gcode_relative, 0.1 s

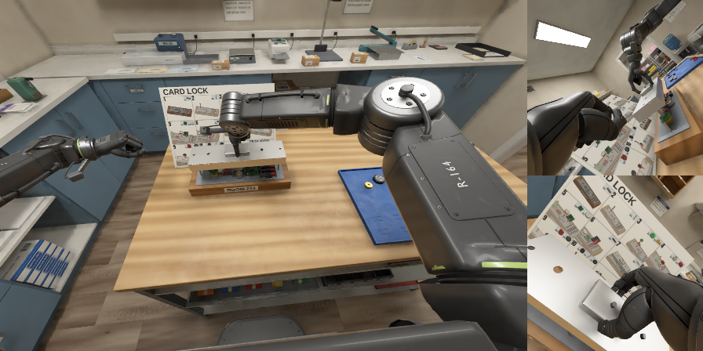R 603 40 162, 0 1 -100, 100 2 0, 44, tips 12 12 104, 20 68 105, 5 69 105, -9 36 47, -18 36 42. L 598 321 170, 29 -62 -73, -24 69 -68, 0, tips 29 -54 85, 17 -35 54, 4 -34 54, -8 -32 49, -19 -32 46. Base. Head -5 48. Camera 135 -5 547, 66 -6 -75, -9 -100 0

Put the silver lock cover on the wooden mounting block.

T1 G91 G1 X-0.2 Y0.2 Z-2.0 A0.0 B0.0 C0.0 S29.6
